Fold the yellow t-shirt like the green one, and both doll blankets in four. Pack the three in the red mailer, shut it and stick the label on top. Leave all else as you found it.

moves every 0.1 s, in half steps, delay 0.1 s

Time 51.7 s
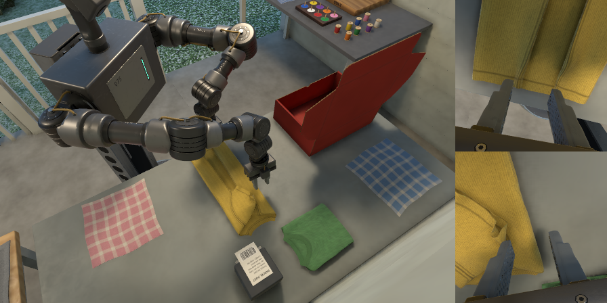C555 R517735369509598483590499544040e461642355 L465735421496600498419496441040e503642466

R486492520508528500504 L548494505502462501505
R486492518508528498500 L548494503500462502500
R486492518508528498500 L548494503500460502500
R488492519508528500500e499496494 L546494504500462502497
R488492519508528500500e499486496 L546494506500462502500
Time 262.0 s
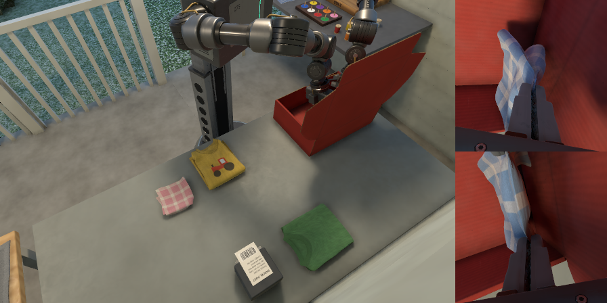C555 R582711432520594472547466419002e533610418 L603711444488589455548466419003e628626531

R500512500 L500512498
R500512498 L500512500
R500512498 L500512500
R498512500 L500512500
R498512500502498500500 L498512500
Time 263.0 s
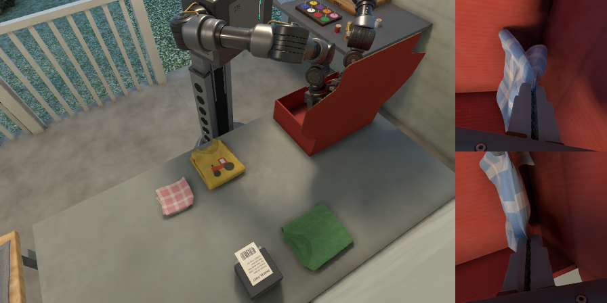C555 R581717432519594473548467419002e533615417 L602717444487589456548467419003e627630530

R494508510502500501500e500500502 L494508510502500501500
R494508510502500501500e503500505 L494506510502500501500e502496501
R494506510502500501500 L494506512
R494504510 L494504510502500501500
R493506512502500501500 L494506510
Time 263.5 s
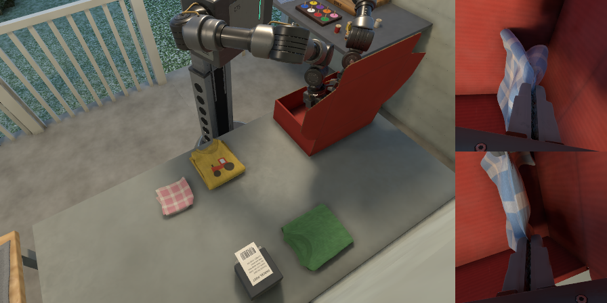C555 R580719435518595475548469418002e534615418 L601719447486590458548469418003e628630530

R494506510 L494504510
R494506510502500501500 L494506512502500501500
R494506510502500501500 L494506510
R494506510502500501500 L494506510502500501500
R494506510502500501500 L494508510502500501500
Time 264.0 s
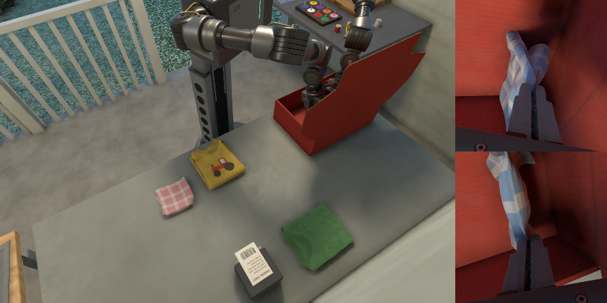C555 R579720437517596477549472417002e534617418 L599720449485590460549471418003e628631531

R494506510502500501500 L494508510502500501500
R494508510502500501500 L494508510504500501500
R494508510504500501500 L494506510504500501500
R494508510504500501500 L494508510505500503500
R494508508505500503500 L494508510
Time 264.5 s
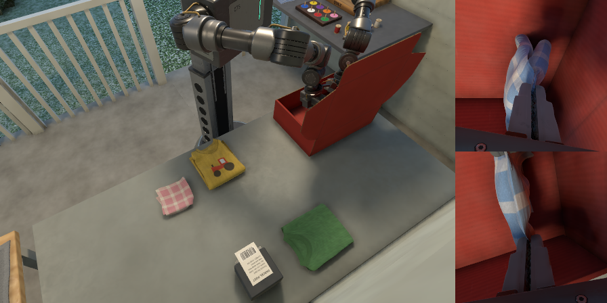C555 R578722440516597479549474417002e534618418 L598722452484591462549474417003e628632531

R494508510 L494508510502500501500
R494508510505500503500 L494508510504500501500
R494508510 L494508510505500503500
R496508507505500503500 L496508507505500503500
R494508510 L496508509
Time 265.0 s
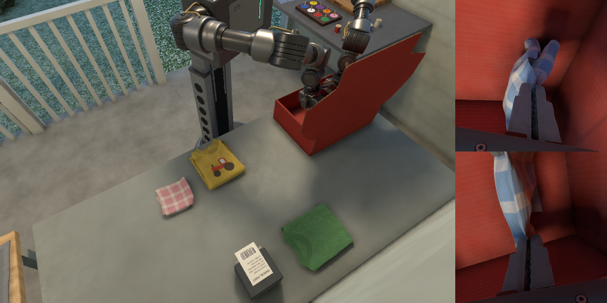C555 R576724442514598483549478416002e534620417 L597724454482592465549478416003e628633531

R494508510504500501500 L494508510504498501500
R494508510504500501500 L494508510505498503500
R494508510505500503500 L494508510505500503500
R494508510 L496508509
R494508510505498503500 L496508509502500501500
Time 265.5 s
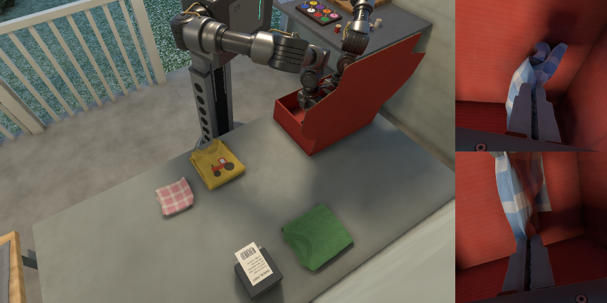C555 R575726444512598486550482415002e534622416 L595726456480593469550482415003e628634531

R494508510 L494508510505500503500
R494508508505500503500 L494508510505500503500
R494508508 L494508508505500503500
R496508507505500503500 L494508510
R494508510505500503500 L494508510504500501500
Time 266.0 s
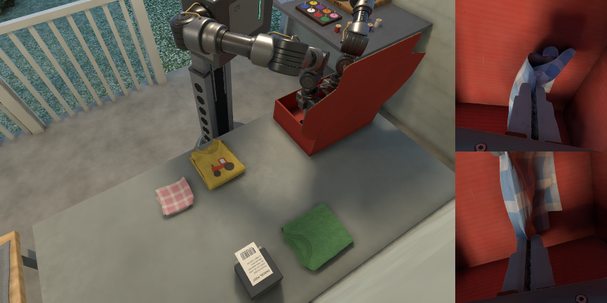C555 R573728446510599490550486415002e534624416 L594728458478593472550486415003e628635531

R494508510505500503500 L496508509504500501500
R494508510 L494508508505500503500
R494508510504500501500 L494508510505500503500
R494508510505500503500 L494508510505500503500
R494508510505500503500 L496508509505500503500
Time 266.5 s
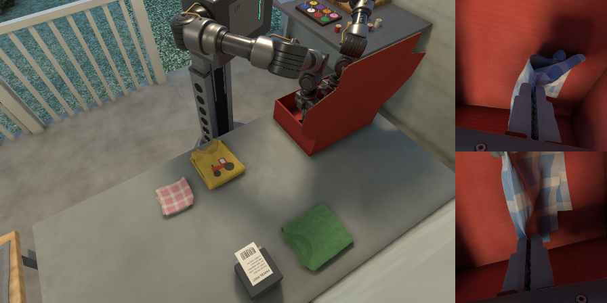C555 R572731449508599493551490414002e534626416 L593730461476594475550490414003e627636530

R496508507505500503500e500504500 L496508509
R494508508505500503500e500500498 L494508510504500501500
R494508508505500503500 L494508510505500503500e498500492
R494508512505500503500 L494508508505500503500
R494508510505500503500 L496506507505498503500
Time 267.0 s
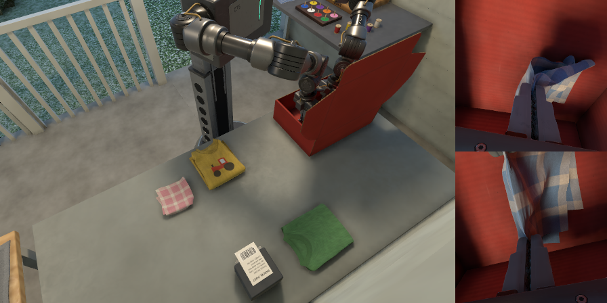C555 R571733451506600497551495414002e534628416 L591733463474594479551494414003e627637530

R494508510505500503500 L494508510505500503500
R494508510505500503500 L494508510505500503500
R494508510505500503500 L494510510505500503500
R494508508504500501500 L494508510505500503500
R494508508504500501500 L494508510505500503500
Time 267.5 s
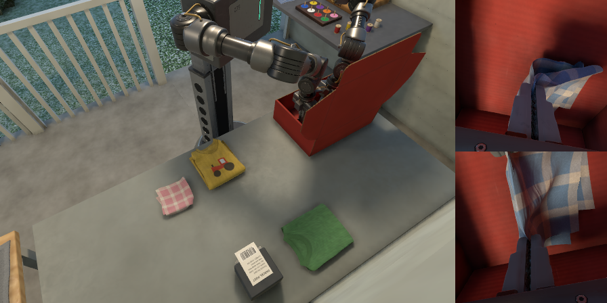C555 R569735453503600501551499414002e534630415 L590735465472594482551499414003e627638529

R494508510505500503500 L494508510505500503500
R494508510505500503500 L494508510505500503500
R494508510505500503500 L494508510504500501500
R494508510505500503500 L496508509504500501500
R494508510505500503500 L494508510505500503500
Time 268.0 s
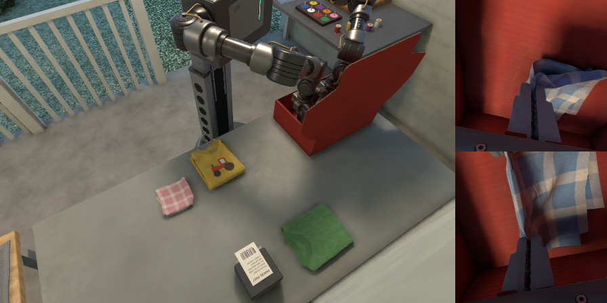C555 R568737455501600505551503414002e533632415 L589737467470594486551503414003e626639529

R496508507505500503500 L494508508505500503500
R496508507505500503500 L494508508505500503500
R494508510505500503500 L496508509505500503500
R492508510505500503500 L494508510505500503500
R494508510505500503500 L494508510505500503500
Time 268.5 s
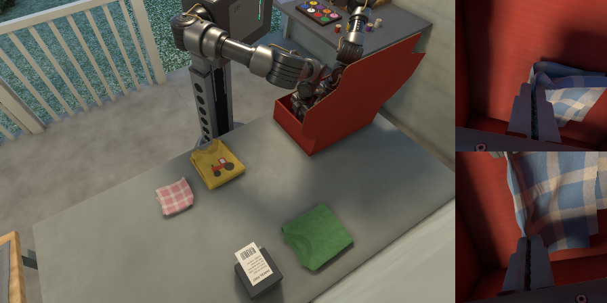C555 R567739458499600509550508414002e533635415 L587739470468594489551507414003e626641528

R494508510505500503500 L494508510505500503500
R494508510504500501500 L494508512507500503500
R494508510504500501500 L494508512
R494508510505500503500 L494506510504500501500
R494506510505500503500 L494506510505500503500
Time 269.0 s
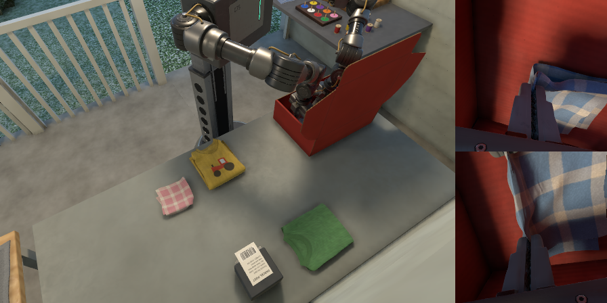C555 R565741460497599512550512414002e533637414 L586741472466594493550512414003e625642527

R494506510505500503500 L494506510505500503500
R494506510505500503500 L496508509505500503500
R494508510507500503500 L494508510505500503500
R494508512 L494508510505500503500
R494508510504500501500 L494506510505500503500
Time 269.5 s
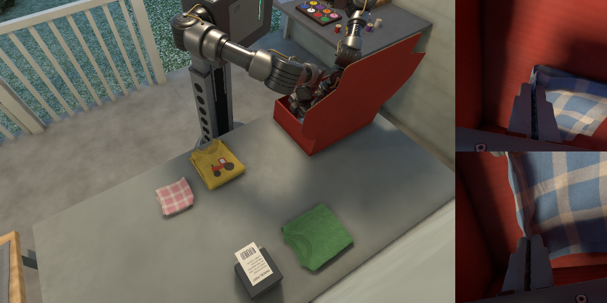C555 R564743462495598516550517415002e532640414 L585743474464593497550516415003e625644527

L496504507
R499500502502500501500
hold
R500500500
hold
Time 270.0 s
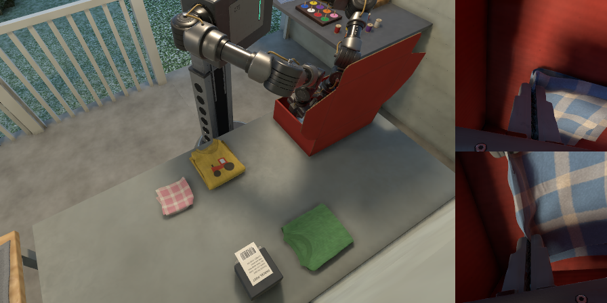C555 R563744464494598519550519415002e532641414 L584744476463593498550519415003e625644527

R500500500500500500515 L500500500500500500514
R498500500500500500504 L500500500502500500504
R498500500500500500509 L500500502502500500508
hold
R500498502498500500516 L499498502500500500506
hold
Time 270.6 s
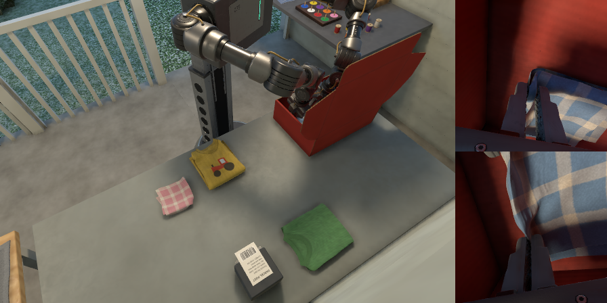C555 R563744464494598519550519415003e532641414 L584744476463593499550519415011e625644526

R499494502500498500509 L499494502500500498508
R499492502500500500500 L499492504
R499480502498500499505 L499480502498500499505
R499464502495500497500e505464503 L498464500495500497500e509470512
R500444500493500496503 L500442498493500496503e511456514
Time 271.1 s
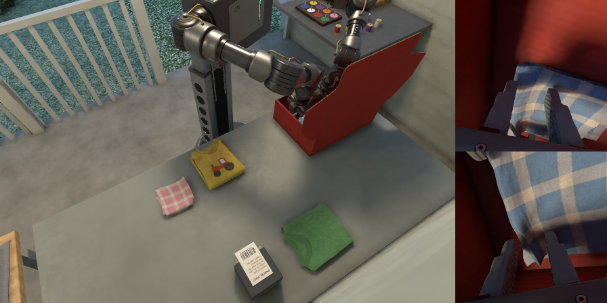C555 R563742464494598517550518415031e533640414 L584742477464593499550518415032e625643527

R501424498491500496500 L501422498493500496500e513444520
R503412495492500494500 L503412495494500493500e510438516
R503408493496500491500 L505408495496500491500e507434513
R501412494498500490500 L503414497497500488500e501430506
R499414494498500490500 L503414495499502488500
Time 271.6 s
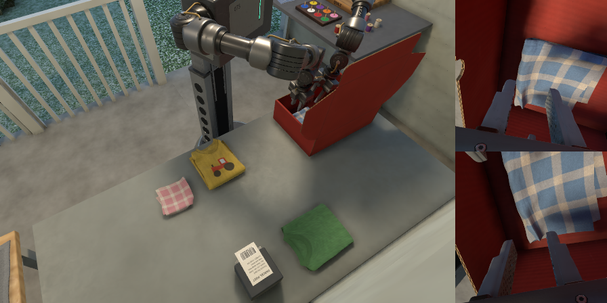C555 R564724464500599512551510414034e532624413 L584723476469595493551511415035e628629531

R501414496498500490500 L503414497500502490500
R499416496498500490500 L504416499500502490500
R499416494498500490500 L506414499497500488500
R497414495497500488500 L506414499499500488500
R495424495498502490500 L504422499500500490500
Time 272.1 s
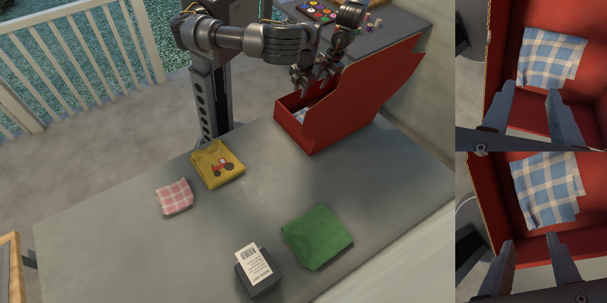C555 R563702462509599510551504414034e526607409 L586702475479597492551504414035e627612533

R495438497498500492500e474448496 L502438500500502492500e484444504
R497460497499500496500e481462498 L502458500499502494500
R500480498
L500494500
hold
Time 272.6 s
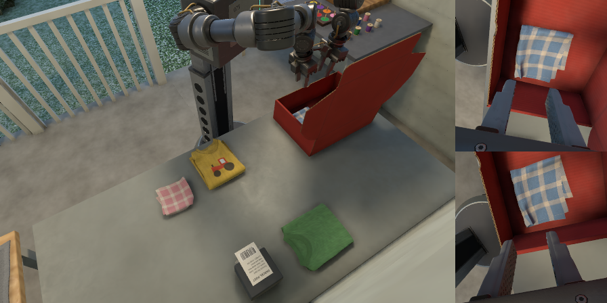C555 R562688461515599508551500414034e521597408 L586688475486599491551500414035e624601534

hold
hold
B500500496
L500500500 B500500489
B500500479
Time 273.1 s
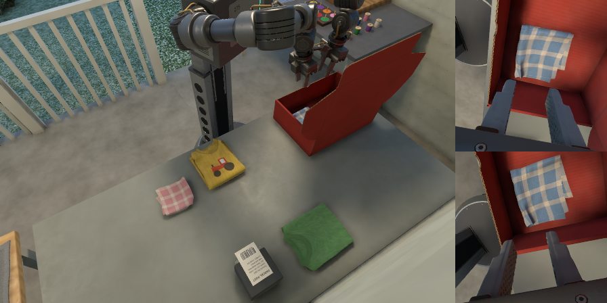C555 R562689461514599508551500414034e521597408 L586688475485599491550500414035e624601533

B500500469
R497500497 L497500497 B500500460
B500500452
B500500444
B500500437
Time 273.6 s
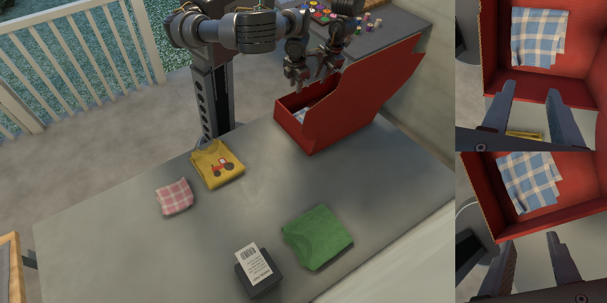C555 R554689452515599507540500408034e507597404 L579689463484599493540500408035e624601516

B500500431
R498500499 L498500499 B500500427
B500500422
B500500420
B500500416
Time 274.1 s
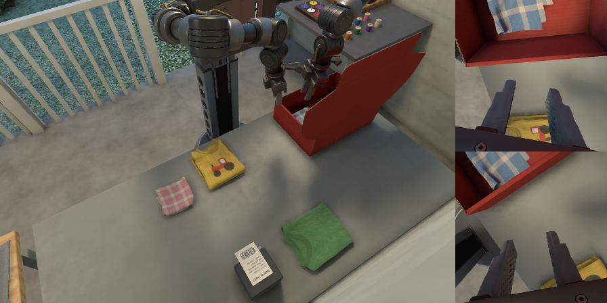C555 R533689436516599503516500401034e475597402 L560689440483599497515500401035e617601481

B500500416
B500500416
B500500417
B500500419
B500500422
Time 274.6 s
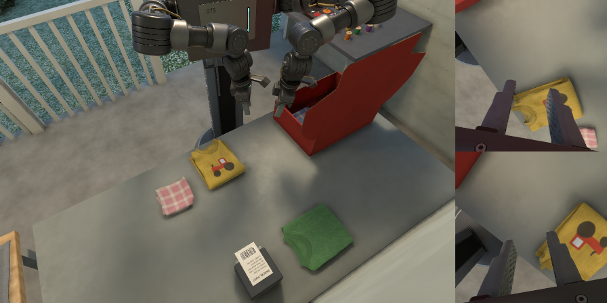C555 R503689425516599497485500401034e438597411 L530689421483599503485500401035e597601442

B500500427
B500500430
B500500436
B500500444
B500500453
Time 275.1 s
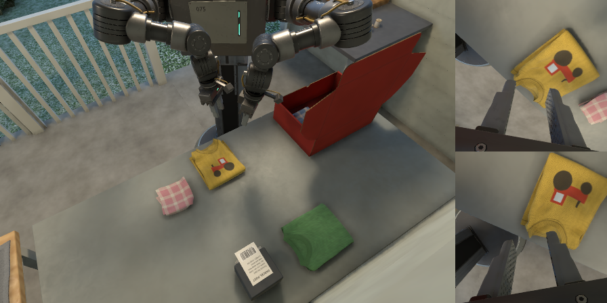C555 R476689423515599493459500409034e409597427 L501689412484599507459500409035e570601415

B500500460
B500500468
B500500477
R502500500 L502500500 B500500487
R504500499 L504500499 B502500496
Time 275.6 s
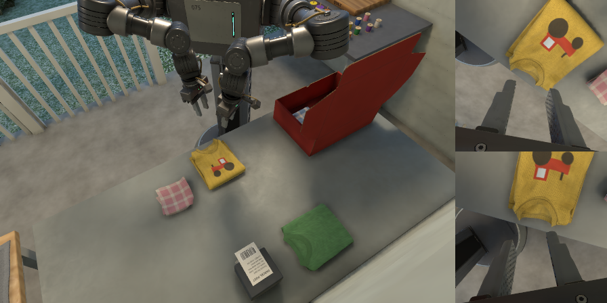C555 R462689425514599491447500415034e396597438 L485689411486599509447500415035e554601404

B511500500
L504500499 B524500501
R499502494 B538500500
B549500500
B557500500
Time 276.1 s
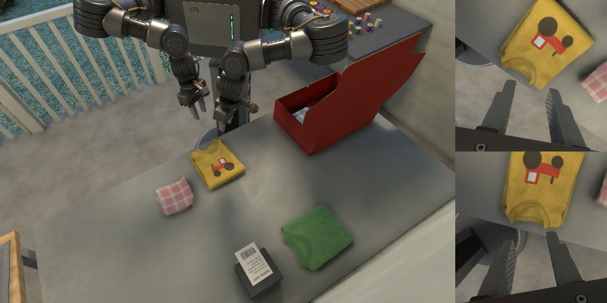C555 R460688418514599490447499415034e393597430 L483688403485599508446499416035e552601395

B561500500
B562500499
B558500499
B552500500
B541500500
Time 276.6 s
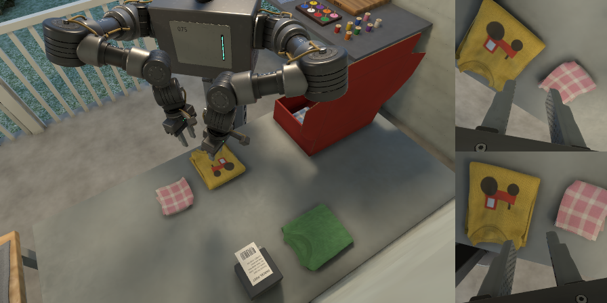C555 R452689387514599491446500416034e386597400 L475689372485599509446500416035e544601365

B528500500
B514500500
hold
hold
hold
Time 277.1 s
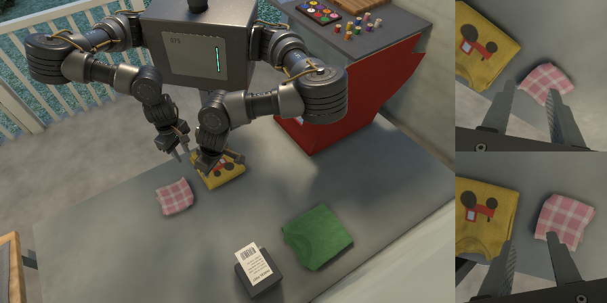C555 R448689374514599491446500416034e382597387 L472689359486598509446500416035e541601353

hold
hold
hold
hold
hold
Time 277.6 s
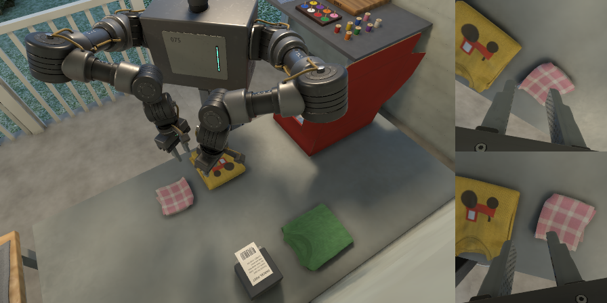C555 R448689374514599491446500416034e382597387 L472689359485599509446500416035e541601353

hold
hold
R492504494498494499500 L496504499500494498500
R485508489497486497500 L492508500497486497500
R475516481494476493500 L486516501495476495500
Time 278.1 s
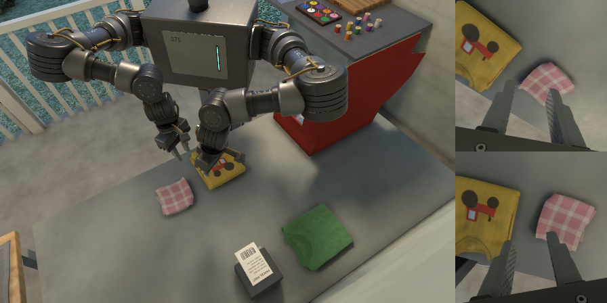C555 R448689374514599491447500415034e382597387 L472689359486599509447500415035e541601353

R467522475492470492500 L480522503492470492500
R464526469490468492500 L478528501492468492500
R464530469492468492500 L475530500492466492500
R466532469492466492500 L475532500492466494500
R466534469495466495500 L473534500493466496500
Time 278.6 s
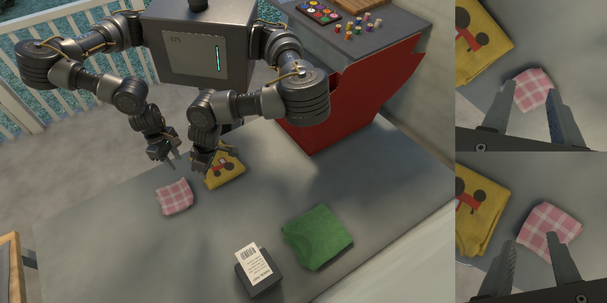C555 R441694368523597489469497405034e370604389 L467694360490600500469497405035e531603351

R466536467495466497500 L469536499495466497500
R465538465498466500500 L467540499498464500500
R465544465499464502500e495522497 L467544498499464502500
R469546462499464502500e501518496 L467548498499464502500
R471550466499464502500 L465550498499466502500e453536501
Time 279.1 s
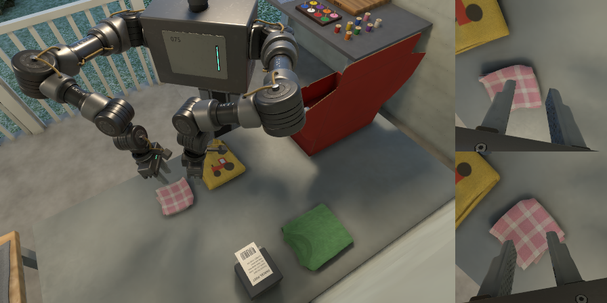C555 R432704360527596494499494400034e363612390 L459704359493600494499494400035e519611350

R472552468499466502500 L465552498499466502500
R472556469497466503500 L463556498499466502500
R477562471496468501500 L465562498499466502500
R479568472499468502500 L465570498499468502500
R482572474499468502500 L467572498499468502500
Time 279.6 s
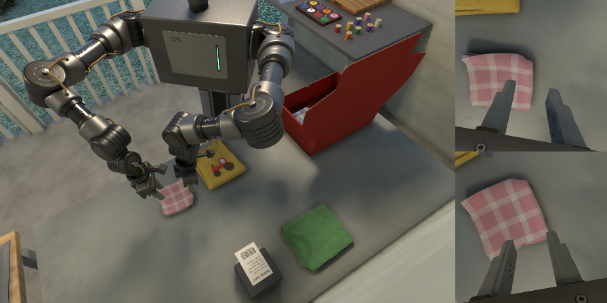C555 R425718351526596501528493404034e366619387 L450718359493599491529494404035e508622350

R486562476499474502500 L473562500498474500500
R490546484498480500500 L480546501498480500500
R494524493498490500500 L488524501
hold
hold
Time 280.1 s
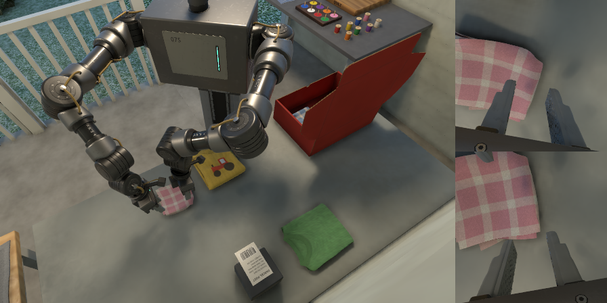C555 R422731346525597506547493412034e373628384 L444731359495599489547493412035e500634352

hold
hold
R503506497502500501500 L501506496502500501500
R507512496505502503503 L504512491505500503503
R513522495509502504500 L507522484510502506500e519512494
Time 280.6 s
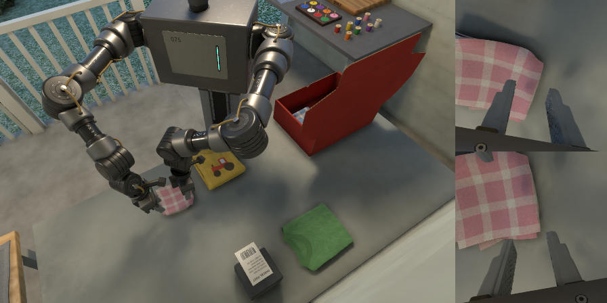C555 R422731346524597506547493412034e373628384 L444731358494599489547493412035e500634352

R516528490512502506493 L506528482512502507496e527518494
R514532491512502507500 L505532485512502507500
R511530493510502508500e551536490 L503532487510502508500
R508536498510502506500 L504536491510502506500
R506534499509502504500 L501534494509502504500
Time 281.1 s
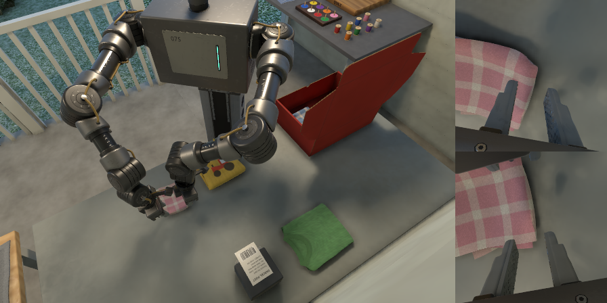C555 R425738345520597514546504411030e385635381 L445738355489599498546504411031e506640351

R503536497507502504500e539546501 L501534496507502504500
R501536498e531542499 L501534498
R500530500502500501500 L502530500502500501500
R500522500502500501500 L500522502502500501500
L498512500
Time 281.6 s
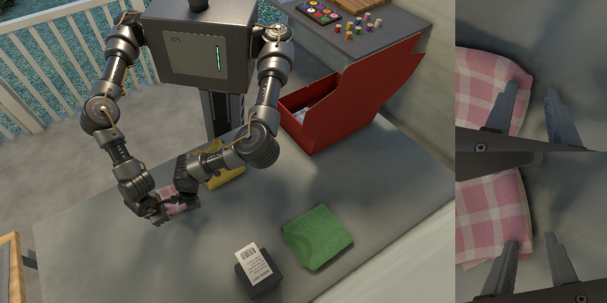C555 R426747344517597519545510411030e393645381 L446747354486599504544510411031e508646351

L500504500
R502500500
hold
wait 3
R500502502 L498502500
R500504502 L498504500
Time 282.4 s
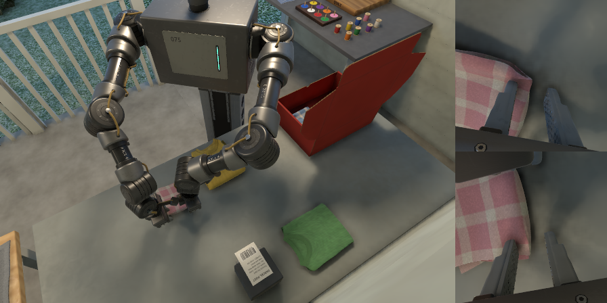C555 R426748344517597520544511411030e395646381 L445748354485599505545511411031e508648351

R500506502 L499506502
R500506500 L500506500
R500506502
R500504502 L500504500
R500504502
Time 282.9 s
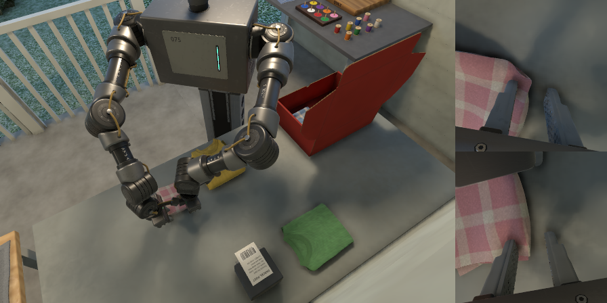C555 R426750344517597520544511411030e395647381 L445749354485599505544511411031e508648352

R500506502
hold
hold
R500504502500500500494 L500502500500500500494
R499504504 L499502502
R499504504502500500489 L497502505500500500493
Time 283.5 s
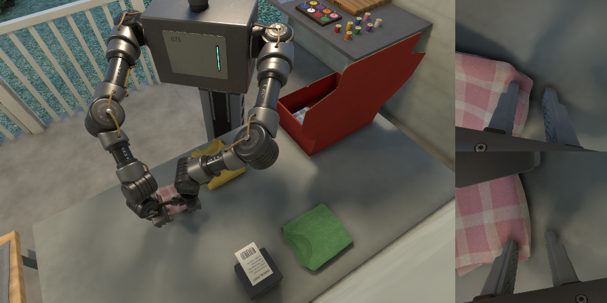C555 R426750344517597519544510411028e395647381 L445750354485599505544511411025e508649352

R497504505 L495502505
R497504505500500500495 L497502505500500500495
R497504507 L497504505
R497506505500500500495 L497504505500500500495
R497504505
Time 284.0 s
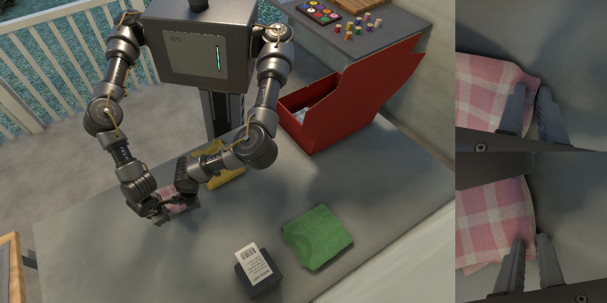C555 R426750346516597520544511411010e394647381 L444750355485599505545511411010e507649352

R497504505500500500497 L497504505500500500497
R495504505 L497504505
R495504505500500500495 L497504505
R496504507 L497504505
L497504505500500500495
